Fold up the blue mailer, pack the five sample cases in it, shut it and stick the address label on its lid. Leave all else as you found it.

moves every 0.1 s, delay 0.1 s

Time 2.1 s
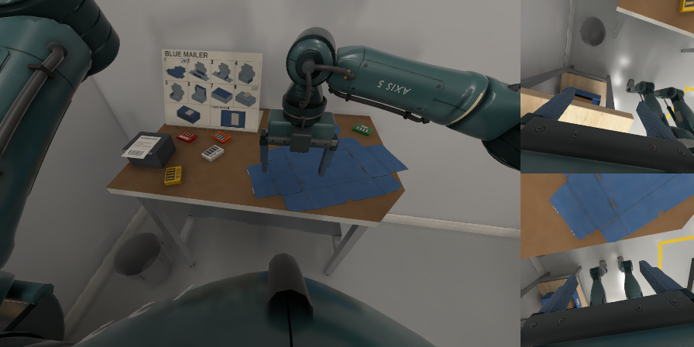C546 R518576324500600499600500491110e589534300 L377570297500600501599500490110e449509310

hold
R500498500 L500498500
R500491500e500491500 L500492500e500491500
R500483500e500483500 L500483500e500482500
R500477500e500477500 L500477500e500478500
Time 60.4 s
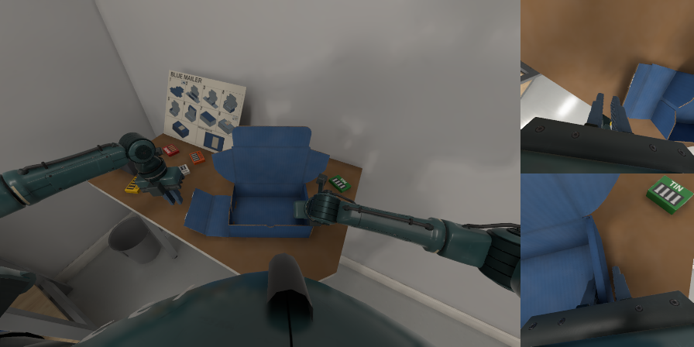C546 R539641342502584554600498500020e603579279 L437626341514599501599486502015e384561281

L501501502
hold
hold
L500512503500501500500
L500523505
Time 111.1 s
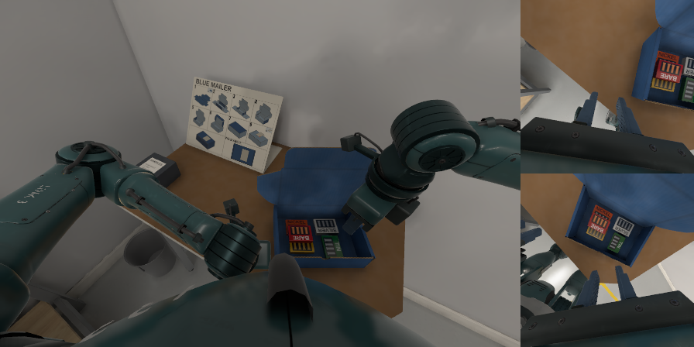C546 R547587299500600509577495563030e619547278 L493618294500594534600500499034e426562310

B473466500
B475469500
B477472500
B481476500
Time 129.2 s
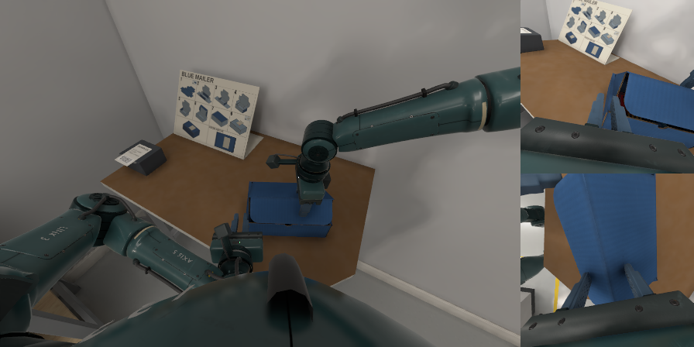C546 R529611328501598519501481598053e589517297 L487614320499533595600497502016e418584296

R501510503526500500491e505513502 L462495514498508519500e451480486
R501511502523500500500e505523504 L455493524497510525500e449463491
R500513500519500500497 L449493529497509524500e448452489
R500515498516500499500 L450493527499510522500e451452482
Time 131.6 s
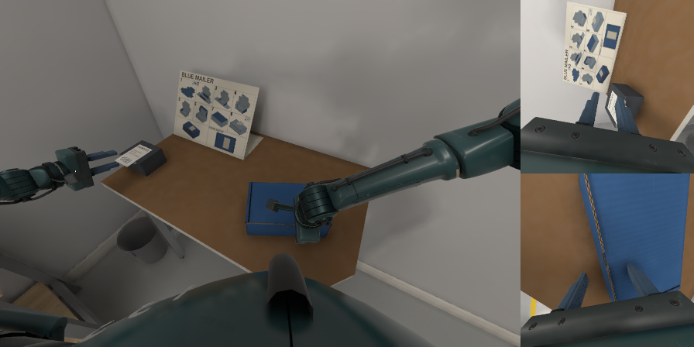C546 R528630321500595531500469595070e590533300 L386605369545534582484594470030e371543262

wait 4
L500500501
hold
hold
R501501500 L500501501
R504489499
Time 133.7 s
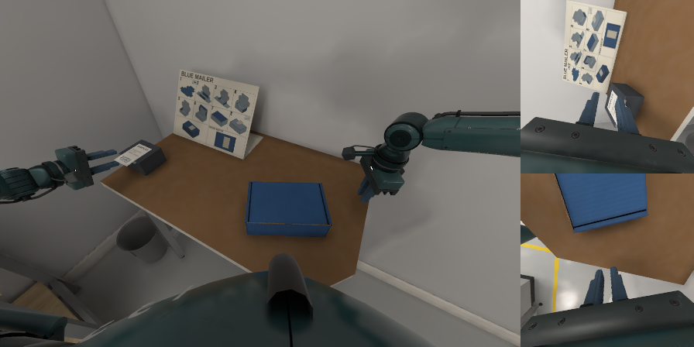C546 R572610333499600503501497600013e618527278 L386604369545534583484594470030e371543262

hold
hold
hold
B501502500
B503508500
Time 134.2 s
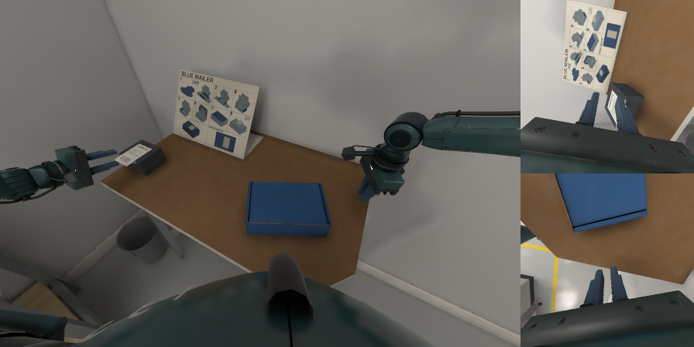C546 R572610333500600503501497600013e618527278 L385604369545534583484594470030e371543262

B505517500
B506524500
B508529500
B508530500
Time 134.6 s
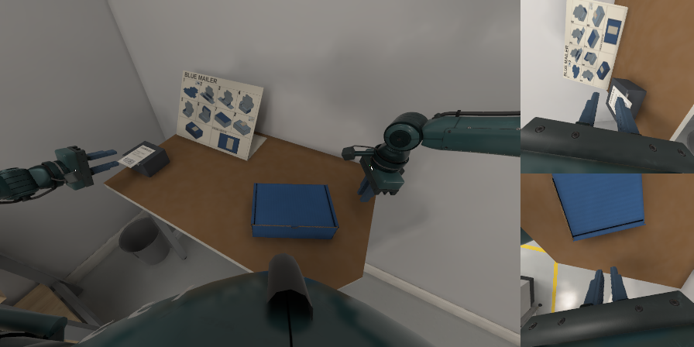C546 R572610333500600503501497600013e616527279 L386604369545534583484594470030e370543262

B508528500
B506523500
B504515501
B502507501
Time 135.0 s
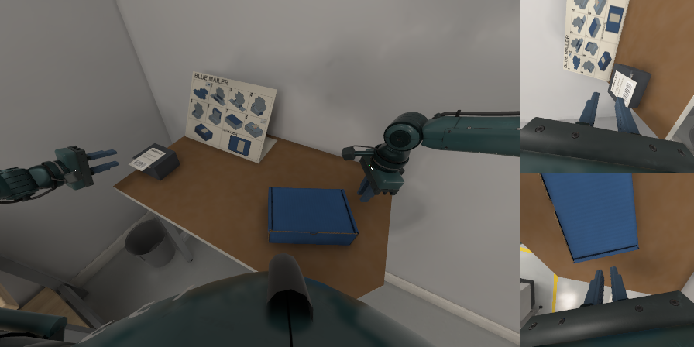C546 R572610333500600503501497600013e618527278 L386604369545534582484594470030e371543262

hold
hold
hold
hold
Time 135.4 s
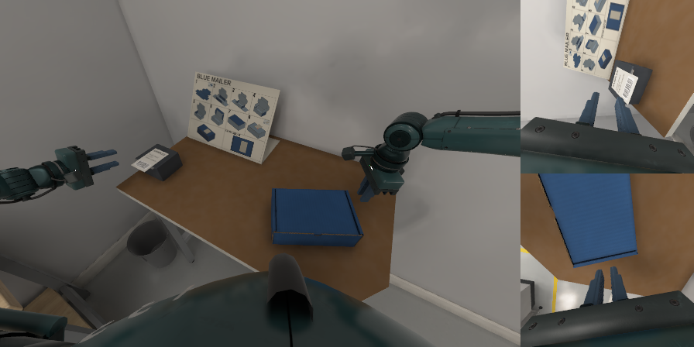C546 R572610333500600503501497600013e618527278 L385604369545534582484594470030e371543262

hold
L502518504502500499500
L504536508504500498500
L506543511505500498500
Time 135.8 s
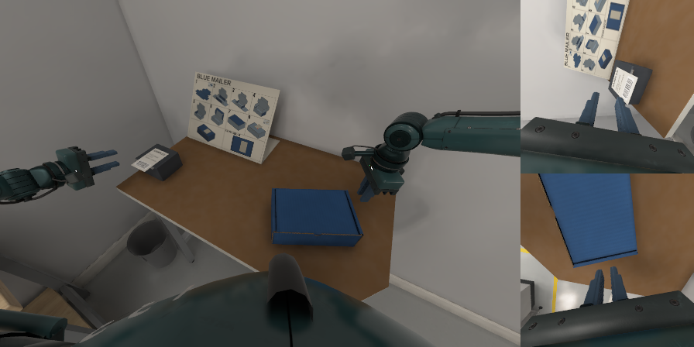C546 R572610334500600503501497600013e618527278 L386609370546532583485595472030e374546268

L506538513505500498500
L509524517
L511512520501500500470
L509504515
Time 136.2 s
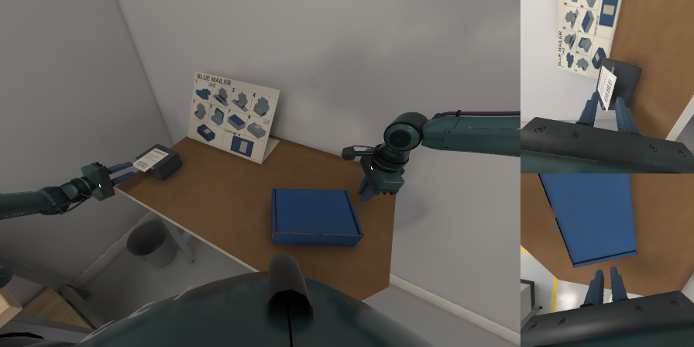C546 R572610333500600503501497600013e618527278 L390623377547526584488597477029e381557279

L504501507
hold
L500500501
L500501500
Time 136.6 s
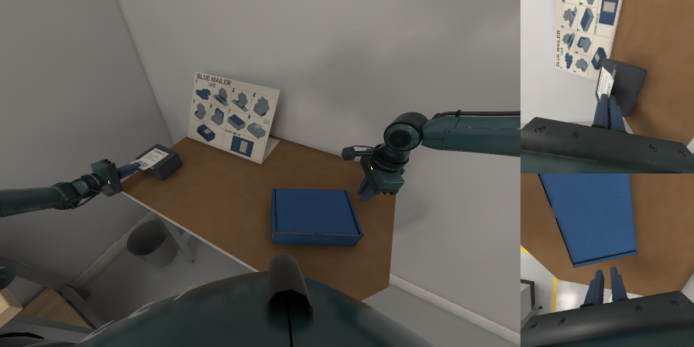C546 R572610333500600503501497600013e618527278 L391623380547526585488597477000e382557280

hold
L499499499
L496486493
L494471486
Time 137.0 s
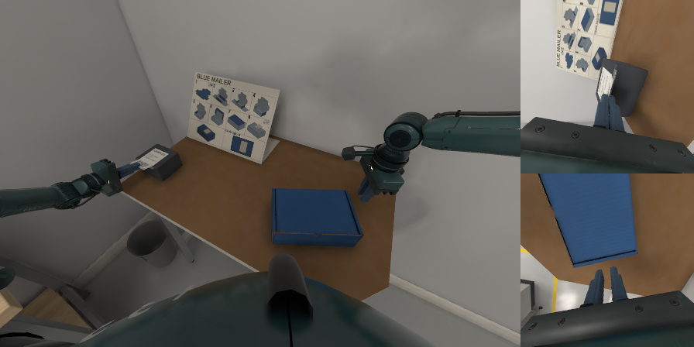C546 R572610333500600503501497600013e618527278 L391622379547526585488597477000e381555278

L496459479
L505457476500499499500
L524470476501496499500
L542485477501493500500
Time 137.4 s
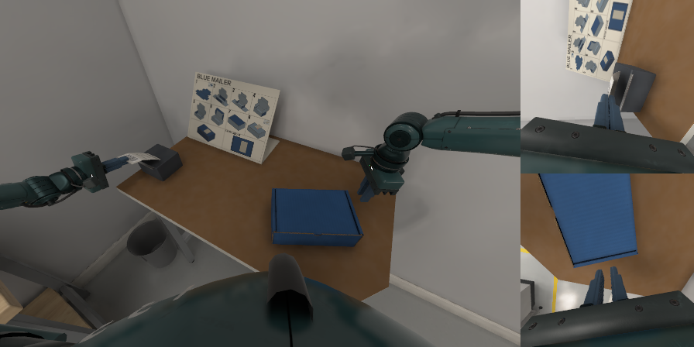C546 R572610333500600503501497600013e618527278 L392606370545526586488597477000e371544262

L546495480500493500500
L541499482500494500500
L538500484500495500500
L538500484500495501500
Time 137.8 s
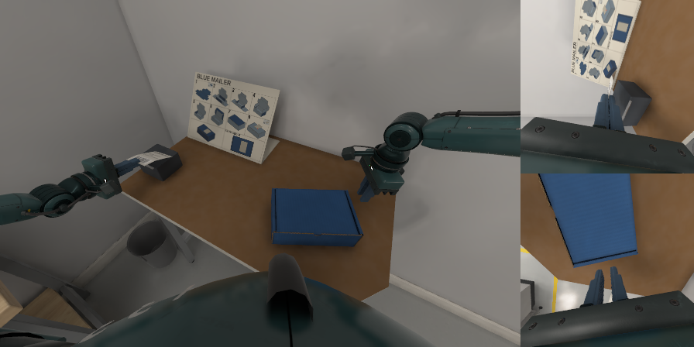C546 R572610333500600503501497600013e618527278 L412604361535526590491597476000e370544255

L541500484501495501500
L543501482500494500500
L548501480500493500500
L554501477500492500500
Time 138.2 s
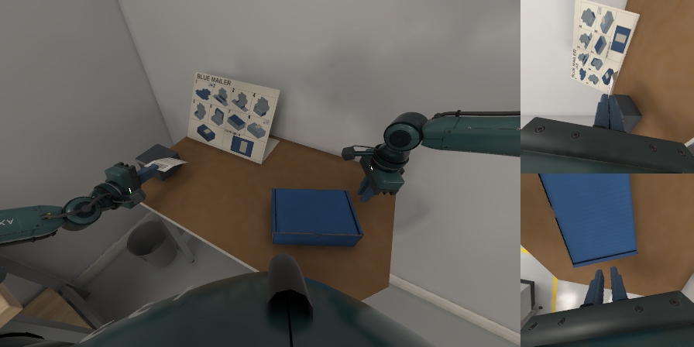C546 R572610333500600503501497600013e618527278 L428604354528525592493597476000e371546259

L557501475500492501500e515523533
L558501475500492501500
L558501475500491500500
L558500475500491500500
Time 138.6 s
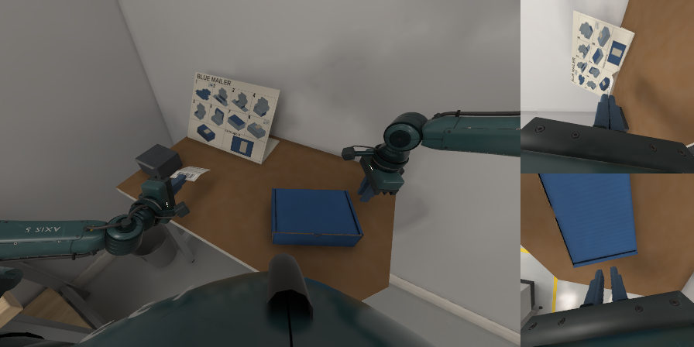C546 R572610333500600503501497600013e618527278 L453604343517526595495597475000e380558276

L558500475500491500500e554545547
L558500475500491500500e565546542
L560500478500492500500e573544533
L562500482501494500500e574544519
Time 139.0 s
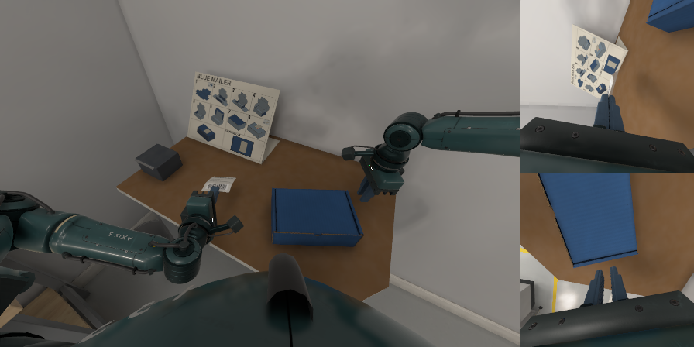C546 R572610333500600503501497600013e618527278 L478604332505526596499596474000e406578294

L564500487e569546500
L566500491500499500500e564547484
L566500494e563543474
L566501495e563537467
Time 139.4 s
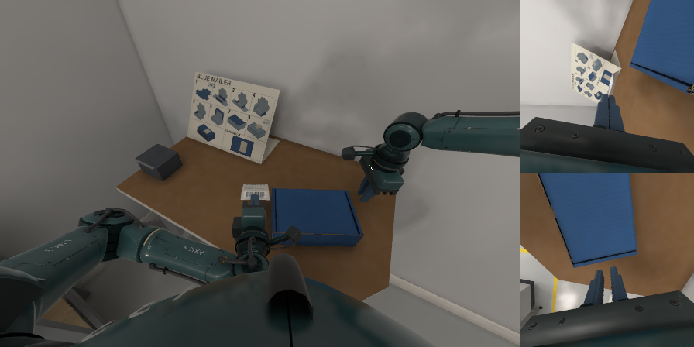C546 R572610333500600503501497600013e618527278 L506604327500526596500596474000e436597289

L566501496e563525470
L566500496
L566500496
L564500496
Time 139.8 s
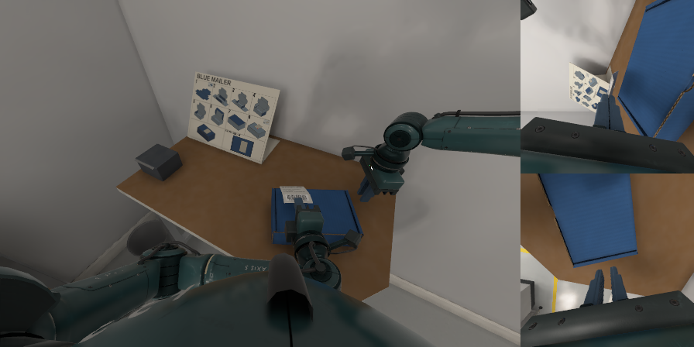C546 R572610333500600503501497600013e618527278 L534603325499526596500596474000e464602280

L542501498
L516502500
hold
L499502501500501500500
